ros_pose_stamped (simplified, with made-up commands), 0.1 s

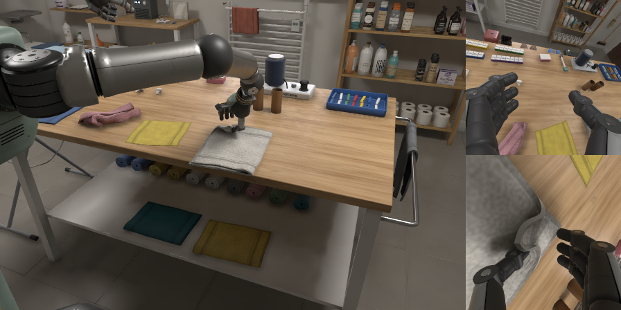R 721 -355 885, 33 45 -83, 49 67 56, 40, tips 0 -30 145, 23 28 146, 0 28 147, -23 28 147. L 737 76 1246, 81 -20 -55, -10 -97 20, 76, tips 0 48 145, 23 -46 147, 0 -46 147, -23 -46 147. Camera -398 -818 1466, 80 32 -51, 37 -93 -1
right_pose: {position: {x: 0.7211, y: -0.3554, z: 0.8850}, orientation: {x: 0.296, y: 0.909, z: 0.278, w: 0.090}}
right_gripper: {position: 0.0400}
right_thumb: {thumb_x: 0.0000, thumb_y: -0.0299, thumb_z: 0.1451}
right_index: {index_x: 0.0230, index_y: 0.0281, index_z: 0.1464}
right_middle: {middle_x: 0.0000, middle_y: 0.0278, middle_z: 0.1467}
right_ring: {ring_x: -0.0230, ring_y: 0.0282, ring_z: 0.1467}
left_pose: {position: {x: 0.7372, y: 0.0763, z: 1.2459}, orientation: {x: 0.880, y: 0.002, z: 0.462, w: 0.112}}
left_gripper: {position: 0.0757}
left_thumb: {thumb_x: 0.0000, thumb_y: 0.0478, thumb_z: 0.1451}
left_index: {index_x: 0.0230, index_y: -0.0457, index_z: 0.1466}
left_middle: {middle_x: 0.0000, middle_y: -0.0456, middle_z: 0.1468}
left_ring: {ring_x: -0.0230, ring_y: -0.0457, ring_z: 0.1468}

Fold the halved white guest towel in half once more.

right_pose: {position: {x: 0.7330, y: -0.3393, z: 0.8845}, orientation: {x: 0.308, y: 0.905, z: 0.277, w: 0.093}}
right_thumb: {thumb_x: 0.0000, thumb_y: -0.0300, thumb_z: 0.1451}
right_index: {index_x: 0.0230, index_y: 0.0282, index_z: 0.1463}
right_middle: {middle_x: 0.0000, middle_y: 0.0277, middle_z: 0.1468}
right_ring: {ring_x: -0.0230, ring_y: 0.0275, ring_z: 0.1469}
left_pose: {position: {x: 0.7375, y: 0.0766, z: 1.2457}, orientation: {x: 0.880, y: 0.002, z: 0.462, w: 0.112}}
left_gripper: {position: 0.0755}
left_thumb: {thumb_x: 0.0000, thumb_y: 0.0475, thumb_z: 0.1451}
left_index: {index_x: 0.0230, index_y: -0.0452, index_z: 0.1466}
left_middle: {middle_x: 0.0000, middle_y: -0.0454, middle_z: 0.1468}
left_ring: {ring_x: -0.0230, ring_y: -0.0454, ring_z: 0.1468}
